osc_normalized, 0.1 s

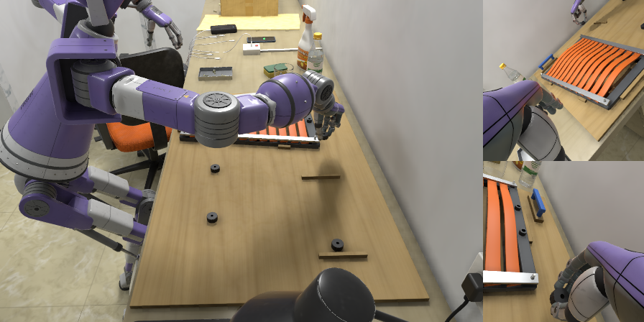R 667 -244 869, 0 0 -100, 86 51 0, 18, tips 16 30 124, 24 62 125, 6 63 125, -10 43 56. L 297 362 984, 0 1 -100, -83 56 0, 96, tips 15 12 123, 21 -106 124, 4 -106 125, -13 -107 122. Base. Camera 167 -1054 1479, 23 76 -61, 95 -31 -3

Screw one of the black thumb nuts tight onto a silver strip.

[0.015, 0.082, -0.021, -0.005, 0.002, 0.076, 0.94, 0.000, 0.000, 0.000, 0.000, 0.000, 0.000, 0.000, 0.000, 0.000, 0.000, 0.000, 0.000, 0.000, 0.000, 0.000, 0.000, 0.000, 0.000, -1.00, 0.000, 0.000, 0.000, 0.000, 0.000, 0.000, 0.000, 0.000, 0.000, 0.000, 0.000, 0.000, 0.000, 0.000, 0.000]
